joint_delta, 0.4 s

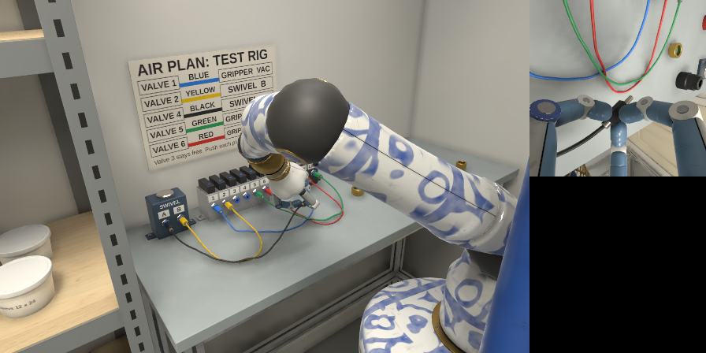R joints -79 54 -69 107 15 47 119, 509 85 85, 25 -57 -79, -37 -81 46, 11, tips 0 -15 132, 9 5 131, -12 8 132. Torso joints 519. Base. Camera -224 462 532, 85 -32 -41, -37 -93 -5

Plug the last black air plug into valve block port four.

R498475542503432394356489t500508495i498499499m508488490 B500500500
